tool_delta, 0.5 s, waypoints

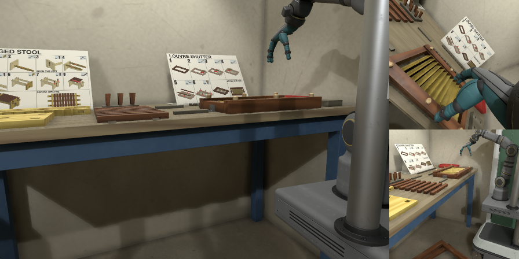R 296 -91 921, 0 100 0, -39 0 92, 81, tips 13 -7 104, 18 86 105, 4 87 106. Base. Camera 893, 0 17 99, 100 2 0

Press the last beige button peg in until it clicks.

R500487406500500501500t500497499i500503499m500502500 B500500500
